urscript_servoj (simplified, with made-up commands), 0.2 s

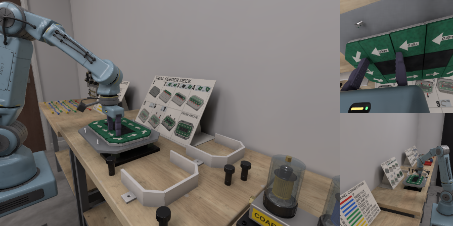R joints 18 11 -24 117 -12 64 -60, 363 -244 92, -1 0 -100, 3 100 0, 60. Torso joints 381. Base. Camera 115 -850 315, 64 72 -26, 75 -66 2
servoj([0.3063, 0.1853, -0.4203, 2.0336, -0.2111, 1.1102, -1.0439])
rq_move(42)
set_torso([0.381])
set_base([0.000, 0.000, 0.0000])

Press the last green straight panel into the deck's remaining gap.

servoj([0.3077, 0.1770, -0.4217, 2.0231, -0.2228, 1.1318, -1.0500])
rq_move(184)
